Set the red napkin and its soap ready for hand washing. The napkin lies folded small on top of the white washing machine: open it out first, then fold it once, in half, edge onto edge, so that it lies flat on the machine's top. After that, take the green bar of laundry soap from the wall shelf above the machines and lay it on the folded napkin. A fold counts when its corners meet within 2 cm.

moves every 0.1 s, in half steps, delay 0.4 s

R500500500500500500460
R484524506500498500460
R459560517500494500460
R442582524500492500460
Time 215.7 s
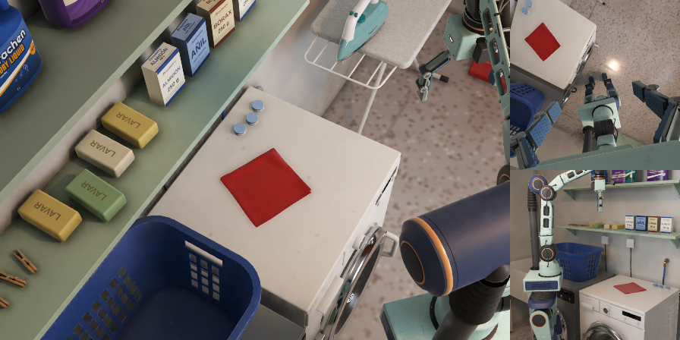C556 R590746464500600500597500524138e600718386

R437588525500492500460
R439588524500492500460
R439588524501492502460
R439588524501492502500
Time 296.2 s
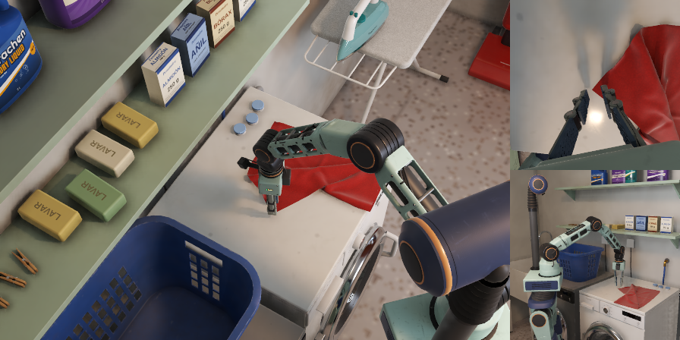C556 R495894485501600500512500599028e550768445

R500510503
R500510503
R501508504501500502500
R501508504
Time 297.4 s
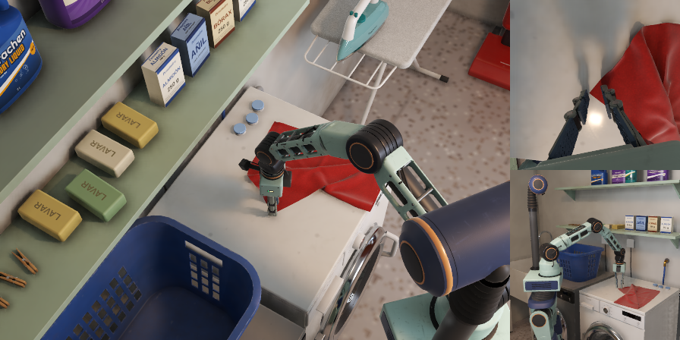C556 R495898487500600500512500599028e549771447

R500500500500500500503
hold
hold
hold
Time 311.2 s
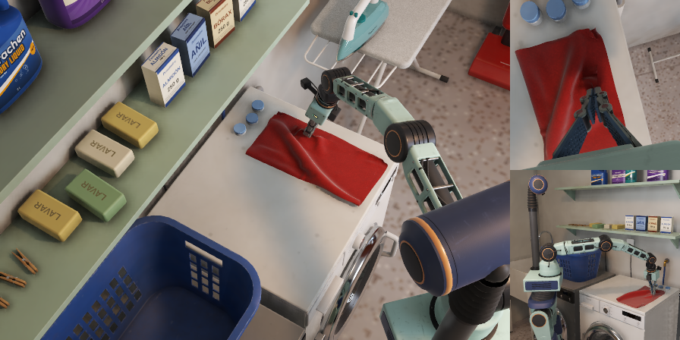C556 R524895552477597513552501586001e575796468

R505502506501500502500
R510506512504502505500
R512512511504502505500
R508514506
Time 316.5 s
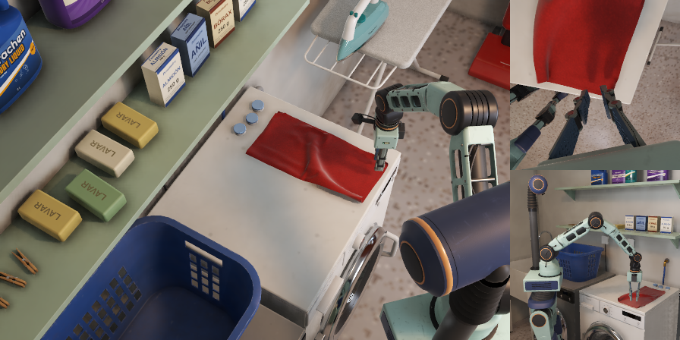C556 R573889517501600500504500600025e597758458

R490504485500462500500
R488506486500462500500
R488506486500462500500
R490506485500462500500
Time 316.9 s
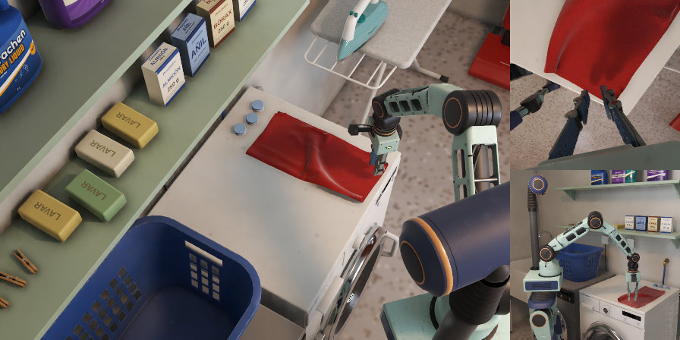C556 R571891514500600501476499597025e598758457

R490504485500462500500
R488504486500462500500
R490506485500464500500
R490506485500462500500
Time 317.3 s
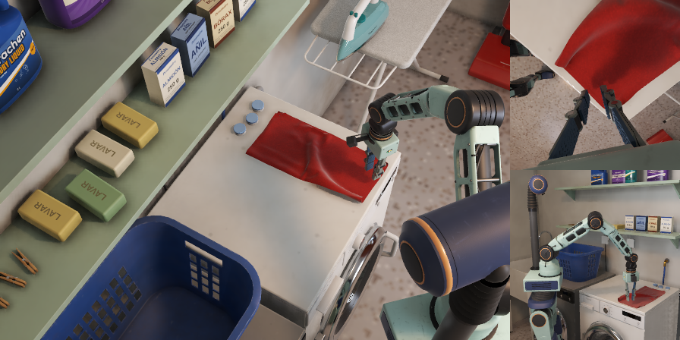C556 R568892511500600501449499586025e600758458

R490504488500462500500
R488504486500466500500
R493504492500480500500
R497502497500492500500
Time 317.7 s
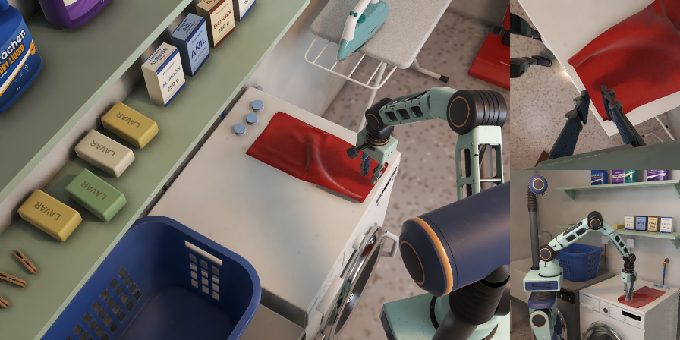C556 R566893508500600501427499569025e601758458

hold
hold
R500500500
R499506498
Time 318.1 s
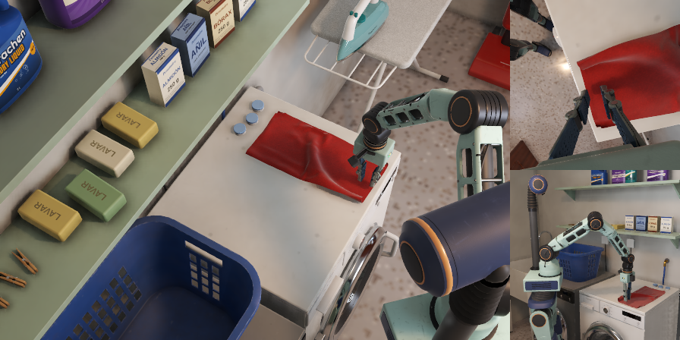C556 R564894505500600501415499552025e602759458

R497510497
R497510497
R497510497
R499510496
R499510496
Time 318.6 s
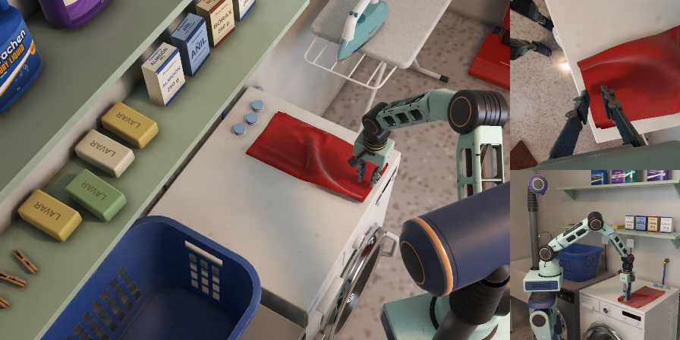C556 R564894505500600500415499552025e602759458

R497510497
R497510497
R499510498
R500510500
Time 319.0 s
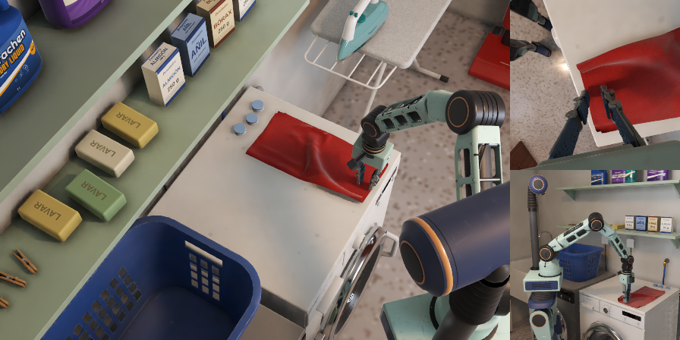C556 R564897504500600500415499552025e601760459

R500508500
R500508500
R500500500
hold
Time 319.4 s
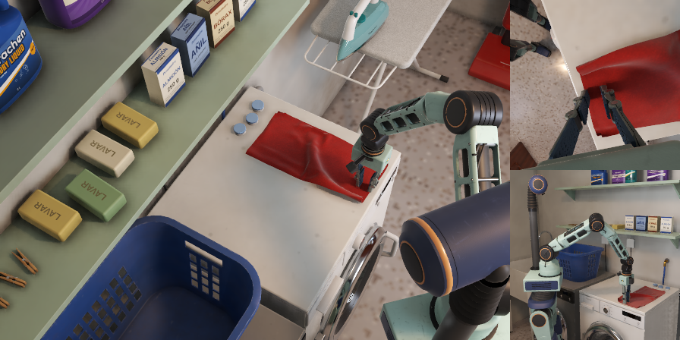C556 R563899504500600500415499552025e600761460

hold
hold
hold
hold
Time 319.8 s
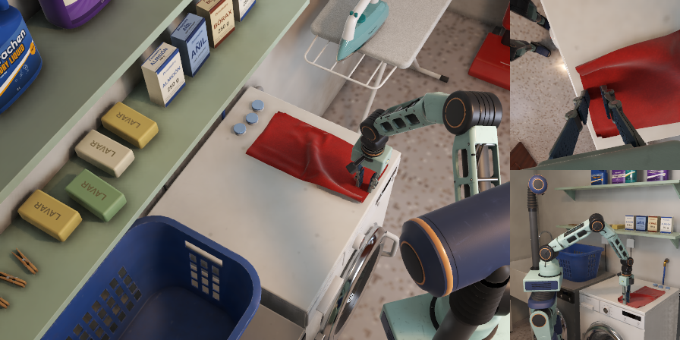C556 R563899504500600500415499552025e600762460

R500502500501500502474
hold
hold
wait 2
R500498500
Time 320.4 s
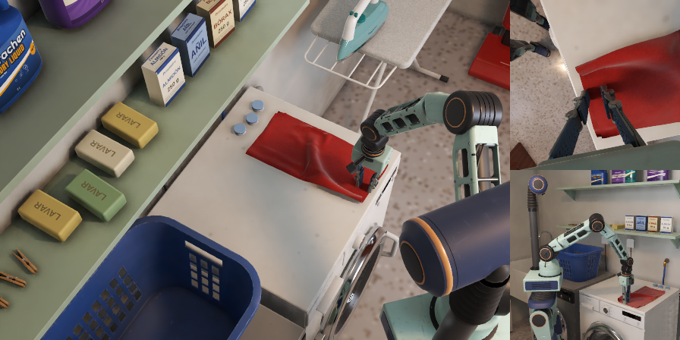C556 R563899504499600501415499552023e600762460

R500482500
R500470500
R500476500
hold
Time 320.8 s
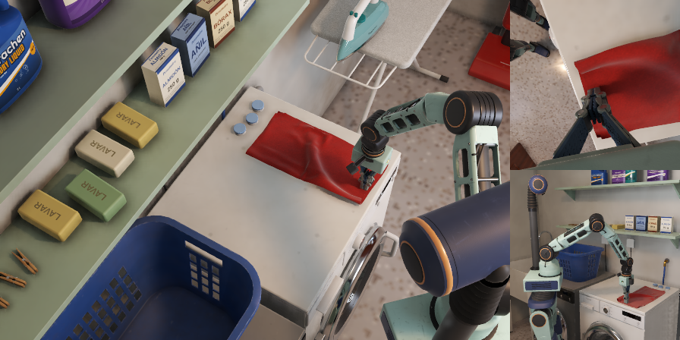C556 R563900504499600501415499552000e600762460

R500500500
hold
R500500500497500500528
R500506506
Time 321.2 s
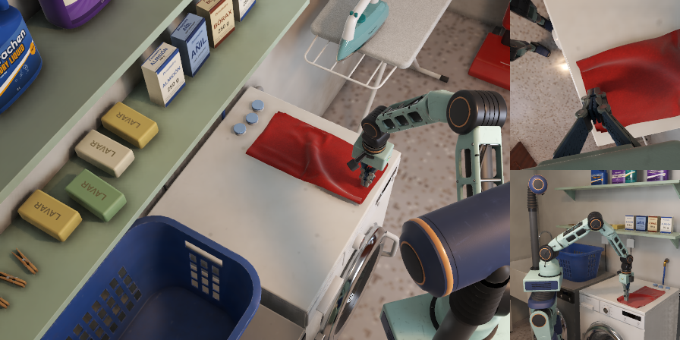C556 R563895504499600501415498552000e601759458

R499510508499502498500
R500508506
hold
hold
hold
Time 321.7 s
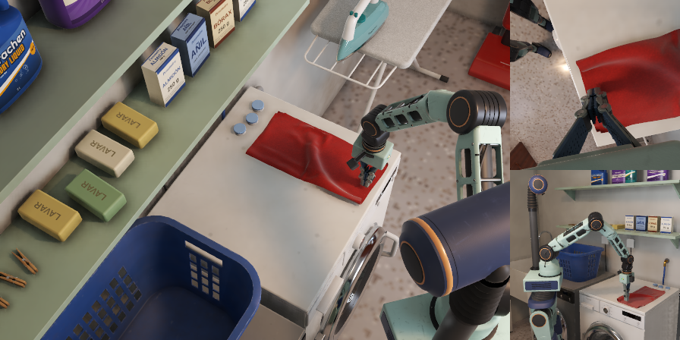C556 R563896504499600500415499552003e601760459

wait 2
R500502500
R498504501500498500500
R500506503
R501506502
R501508502
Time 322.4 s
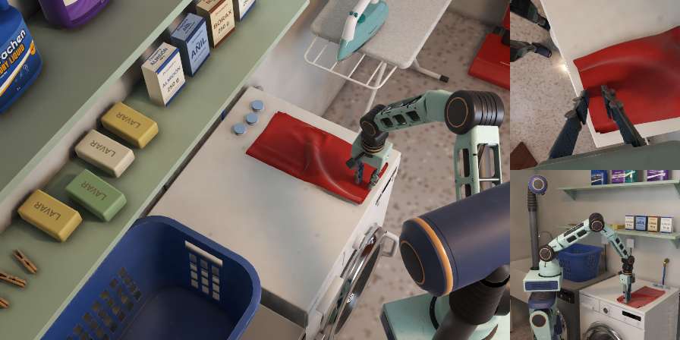C556 R563897505500600500415500553028e601761459

R500508500
R500510500
R500510500
R500510500
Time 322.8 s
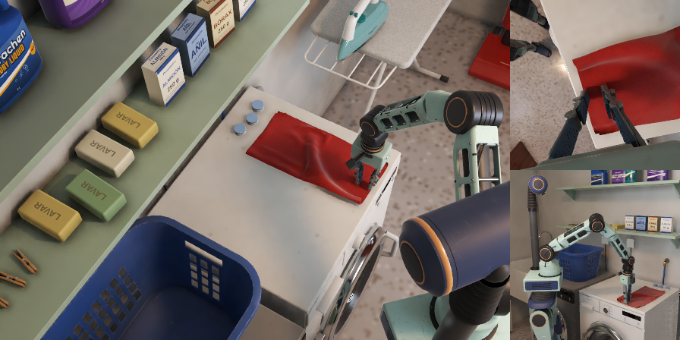C556 R563898505500600500415500552028e601762460

R500500500
hold
hold
hold
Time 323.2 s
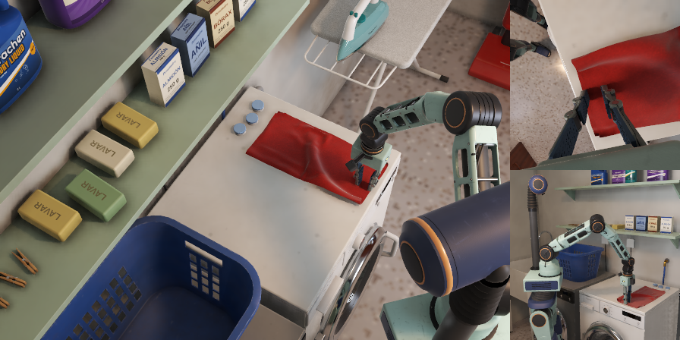C556 R563899505500600500415500552028e600763461

hold
hold
R500502500500500500490
R500504500500500500490
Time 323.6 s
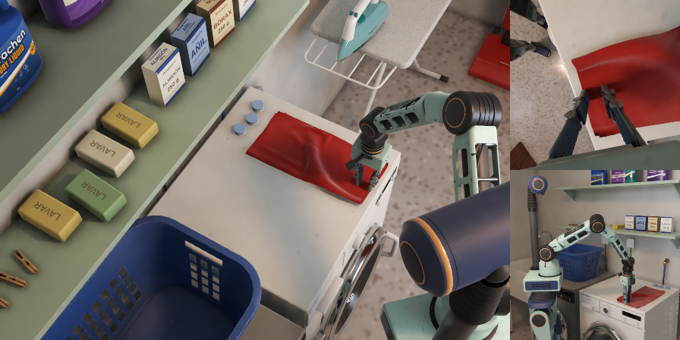C556 R563899505500600500415500552028e600763460

R500504500500500500490
R500502500500500500490
R500502500500500500491
R500498500500500500494
R500482500
R500470500
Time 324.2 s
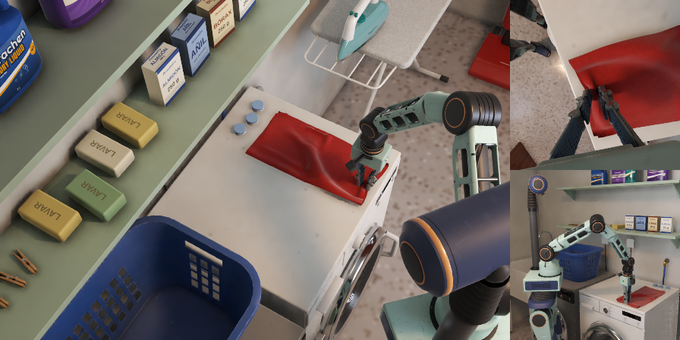C556 R563900505500600500415500552012e600763461

R500476500
hold
hold
hold
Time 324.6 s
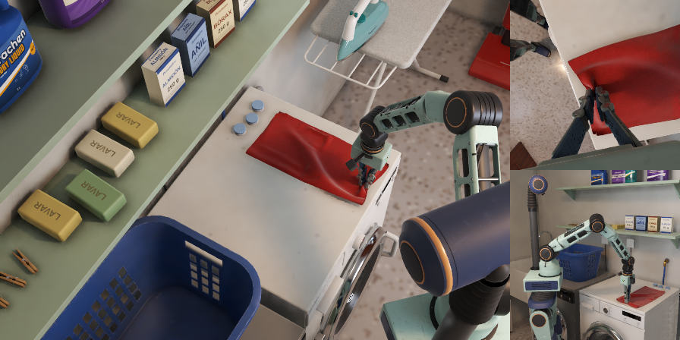C556 R563897505499600500415499552006e601762460

hold
R504516499
R507528499499500498511
R507522499
hold
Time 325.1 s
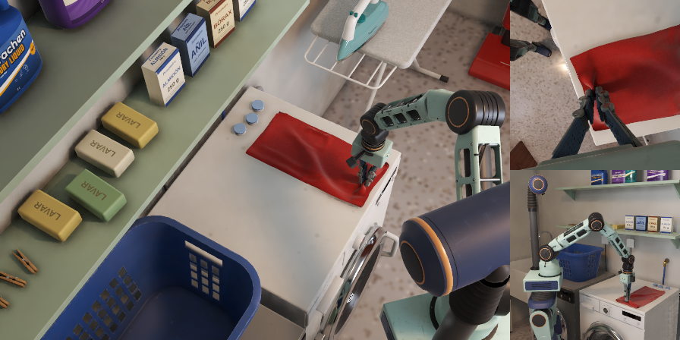C556 R563895505500600500415500552006e601760459

hold
hold
R509500495
R519500489
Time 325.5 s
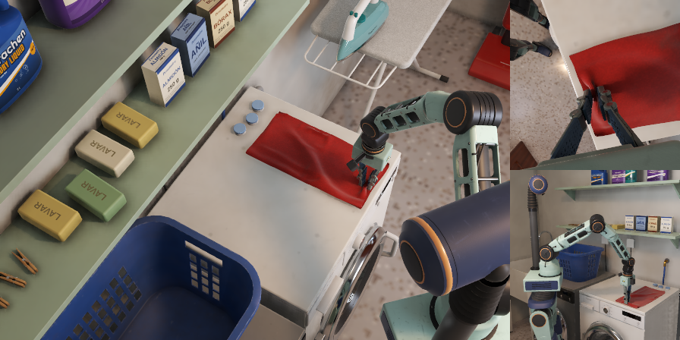C556 R564899505500600499415501552017e601763460

R527500485
R525494486
R516466491
R505440496500502500540
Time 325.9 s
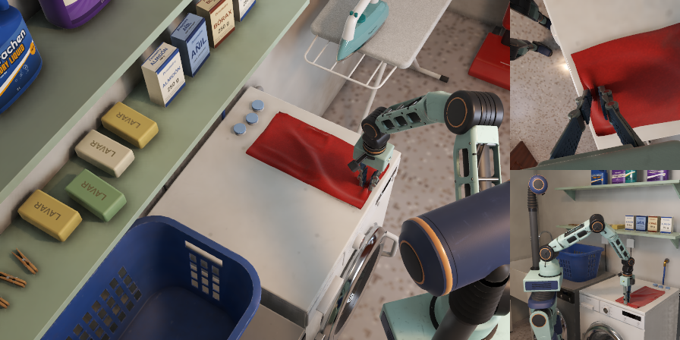C556 R565899504500600499415501552017e601762460

R495446504500516500540
R488468513500530500540
R483480517499536498540
R483480517499538498535
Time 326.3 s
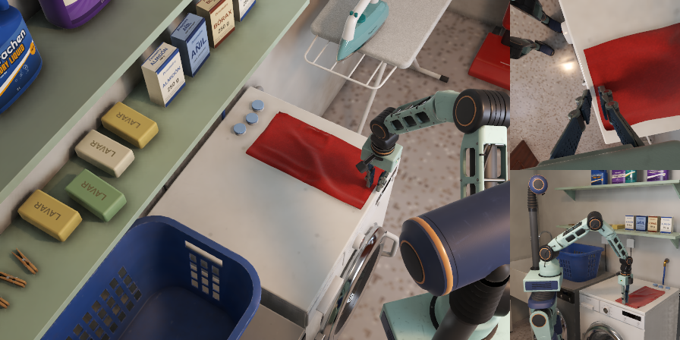C556 R570894502500600500415500552018e604758458

R485480516500538500500
R486480515500538500500
R485480516500538500500
R486480517500538500500
